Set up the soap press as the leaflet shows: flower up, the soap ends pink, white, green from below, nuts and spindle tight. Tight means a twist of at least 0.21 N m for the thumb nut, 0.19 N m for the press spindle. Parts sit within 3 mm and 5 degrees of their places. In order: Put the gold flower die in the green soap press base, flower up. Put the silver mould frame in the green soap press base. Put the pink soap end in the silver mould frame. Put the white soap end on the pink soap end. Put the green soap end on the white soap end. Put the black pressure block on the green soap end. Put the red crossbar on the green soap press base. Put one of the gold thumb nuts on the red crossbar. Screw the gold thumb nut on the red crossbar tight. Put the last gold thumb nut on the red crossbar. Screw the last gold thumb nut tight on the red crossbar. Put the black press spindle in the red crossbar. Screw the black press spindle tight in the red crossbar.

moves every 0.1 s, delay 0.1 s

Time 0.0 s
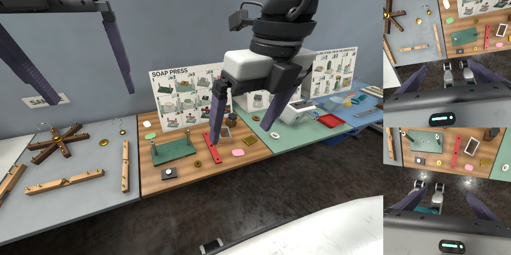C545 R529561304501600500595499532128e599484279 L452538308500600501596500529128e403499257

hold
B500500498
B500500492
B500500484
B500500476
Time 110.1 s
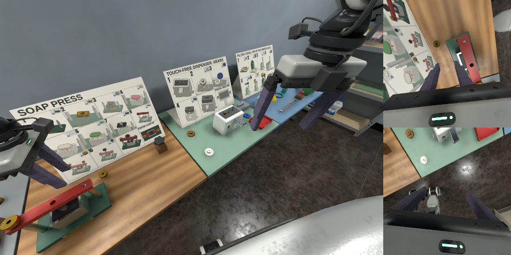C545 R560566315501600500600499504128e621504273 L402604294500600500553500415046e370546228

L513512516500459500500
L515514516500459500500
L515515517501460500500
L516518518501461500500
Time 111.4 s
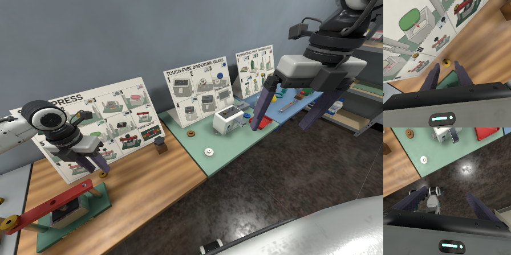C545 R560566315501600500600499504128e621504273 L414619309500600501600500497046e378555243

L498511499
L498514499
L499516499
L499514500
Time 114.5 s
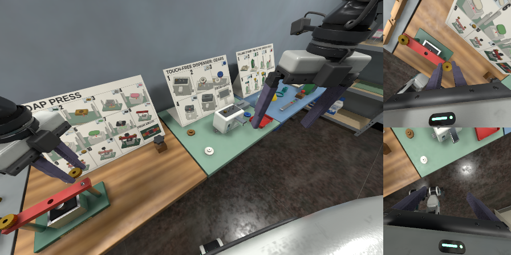C545 R560564315501600500600499504128e621503272 L419591291499600500504500600029e372542234

L504511493500493500500
L501509498500498500500
L500504500
hold
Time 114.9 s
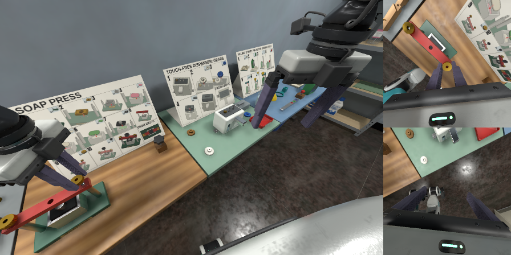C545 R560564315501600500600499504128e621503272 L420595290500600500497500600029e372543232

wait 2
L500500500
L500502500
L500503499
L500503499
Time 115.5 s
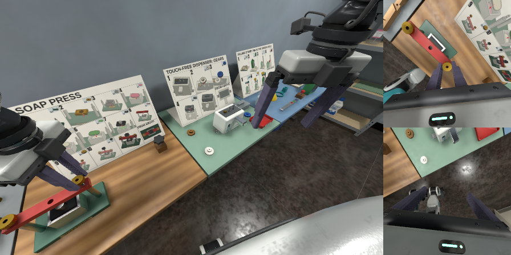C545 R560564315501600500600499504128e621503272 L420595289500600500497500600029e372544232

L500503500
L500504500
L500504501
L500504500
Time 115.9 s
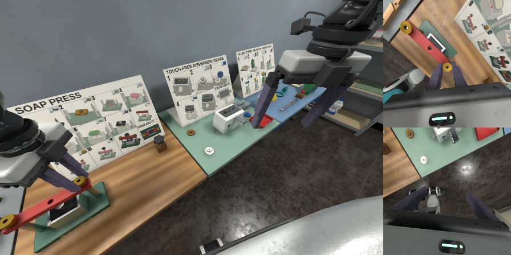C545 R560564315501600500600499504128e621503272 L420597290500600500497500600029e372544232

hold
hold
L501503499500523500500
L501503499500545500500
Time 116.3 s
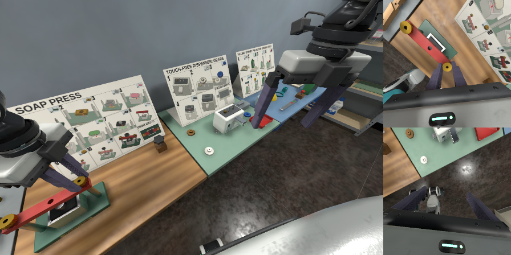C545 R560564315501600500600499504128e621503273 L420597290500600500511500599029e372545232

L501503499500553500500
L501503499499554500500e499499499
L501503499499555500500
L501503499500555500500
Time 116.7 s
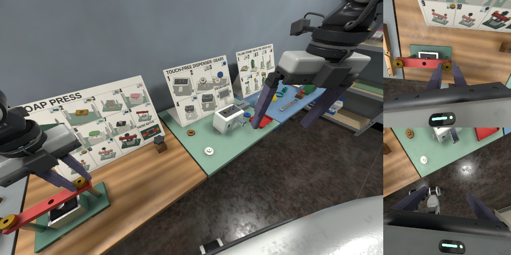C545 R560565315501600500600499504128e621503273 L421598289500600501580500560028e372545232

L500503499500554500500
L500503499499554500500
L499503499499554501500
L499503499500554501500
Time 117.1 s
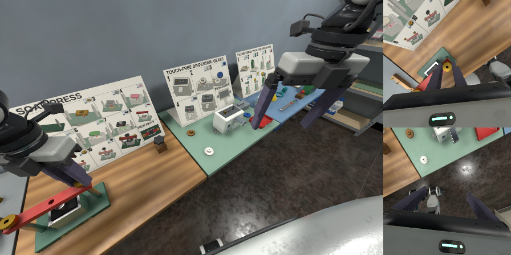C545 R560565315501600500600499504128e621503273 L422598288500600501599500483028e372546233

L499503499500554501500e500498500
L499503499500554501500
L498503499500554500500
L498503499500554501500
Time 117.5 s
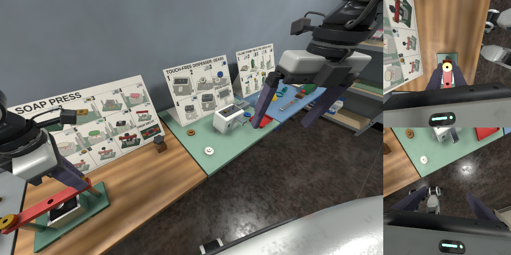C545 R560564315501600500600499504128e621503272 L421597287501600501555500416028e372545232

L498503500500554501500
L498503500500554501500
L498503500500554501500e500498500
L498503500500554501500
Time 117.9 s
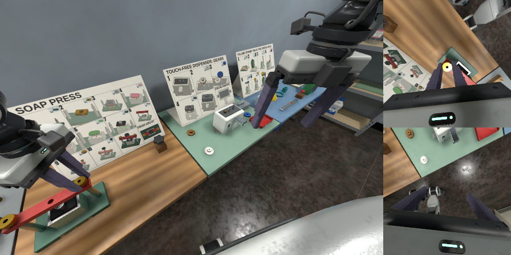C545 R560564316501600500600499504128e621503273 L420597286501600500476500403028e372545233

L498503500500554500500
L498503500500554500500
L498503501500554501500
L498504501500554501500
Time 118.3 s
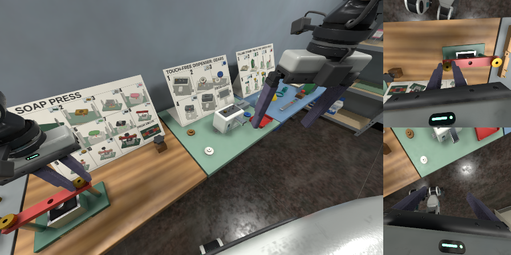C545 R560564316501600500600499504128e621503273 L419597287501600499413500451028e372546233

L499504501501554500500e500499499
L499504501500552500500e498498497
L499503501500542500500
L499504501500530500515
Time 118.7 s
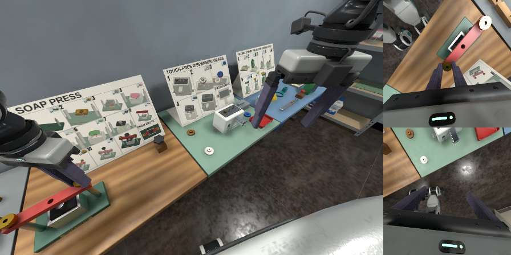C545 R560564316501600500600499504128e621503273 L418597288500600499403500522028e372545232

L500503501500517500510
hold
hold
L500503501
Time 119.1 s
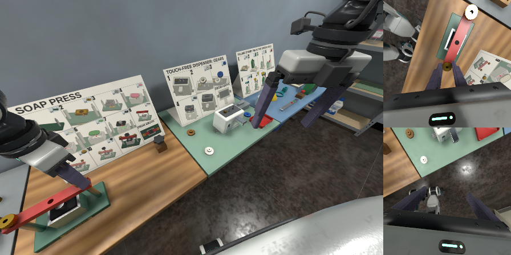C545 R560564315501600500600499504128e621503272 L419598289500600499407500537043e372545232

hold
hold
hold
L500500500500479500500
L500501500500458500500
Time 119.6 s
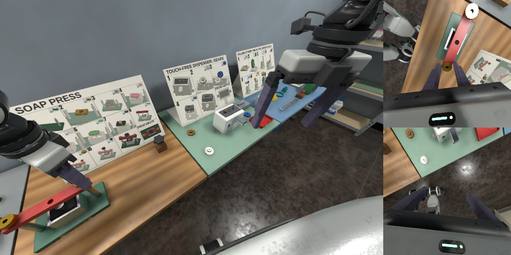C545 R560564315501600500600499504128e621503272 L418598289500600499405500533038e372546232

L500501500500451500500
L500500500500450500500
L500500500500450500500e500497500
L499500500500450500500
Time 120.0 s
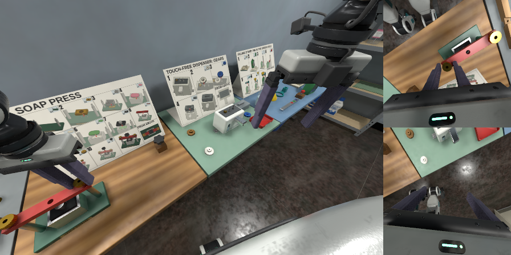C545 R560564315501600500600499504128e621503272 L418598287501600499409500459038e372546232

L499499500500450500500
L500500500500450500500
L501500500500450500500
L500500500500450500500
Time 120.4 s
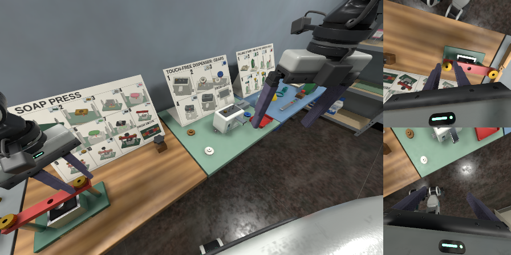C545 R560564315501600500600499504128e621503272 L419598286501600500462500407038e372546232

L500500500500450500500e500497500
L500500500500450500500
L500500500500450500500
L500501499499450500500
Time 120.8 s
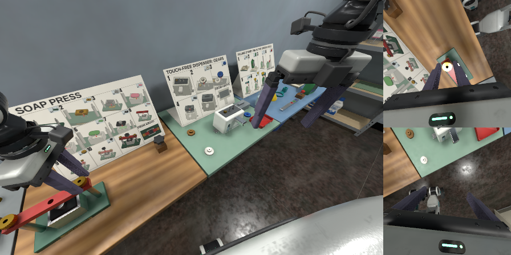C545 R560564315501600500600499504128e621503272 L420598286501600501537501407038e372545232

L500500500499450500500
L500500500500450500500
L500500500500450500500e500498500
L499500500500450500500
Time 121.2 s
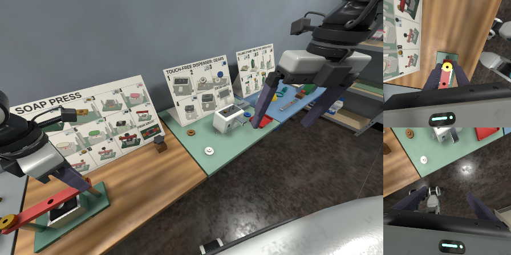C545 R560564315501600500600499504128e621503272 L421598287500600501591500459038e372546232

L499500500500450500500
L500500500500451500500
L501500500500451500500e499497499
L501500500500450500500
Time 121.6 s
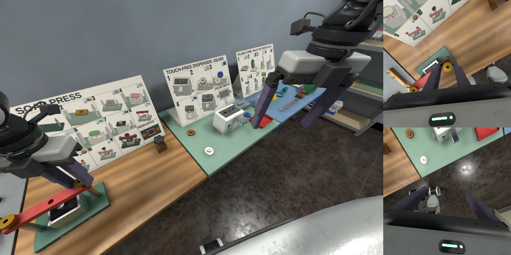C545 R560565315501600500600499504128e621503273 L422598288499600501594500533038e372545232

L500500500500450500500
L500501500500450500500
L500500500500450500500
L500500500500452500500
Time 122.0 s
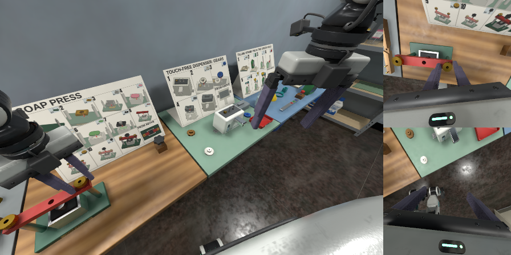C545 R560565315501600500600499504128e621503273 L421599289499600500545501589038e372546233

L500500500500460499500
L501500500500471499500e500497500
L501500500500484500500
hold
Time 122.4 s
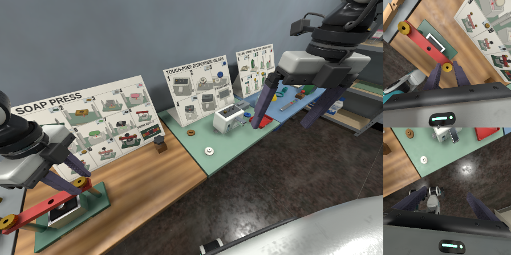C545 R560564315501600500600499504128e621503272 L420598290500600499493501600038e372544232

hold
L500500500500501500462
hold
hold
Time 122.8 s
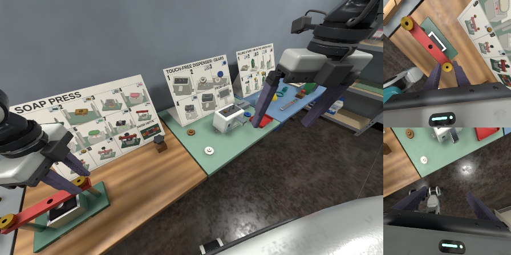C545 R560564315501600500600499504128e621503272 L420598290499600499491501600038e372544232

hold
hold
hold
L500500500500503500500
L500500500500521500500
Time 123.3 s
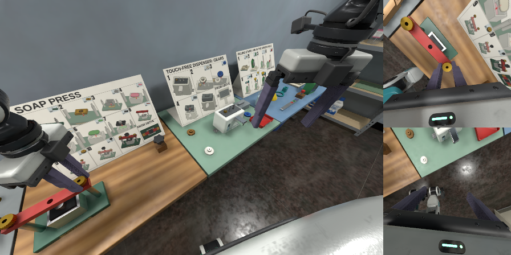C545 R560564315501600500600499504128e621503272 L420598290499600499492501600028e372544232

L499500500500540500500
L499500500500548500500
L499500500500550500500
L499500500500550500500e499498498
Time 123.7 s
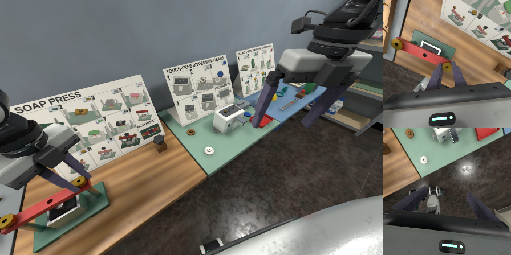C545 R560564315501600500600499504128e621503272 L421598289499600500549500587028e372545233

L499500500500550500500
L499500500500550500500
L499500500500550500500
L499500500500550500500
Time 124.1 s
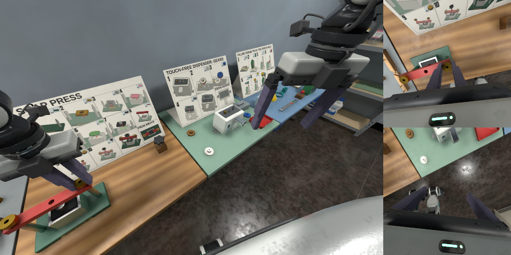C545 R560565315501600500600499504128e621503273 L422599288499600500596500528028e372546232

L499500500500550500500
L499500500500550500500
L499500500500550500500e500497500
L499500500500550500500
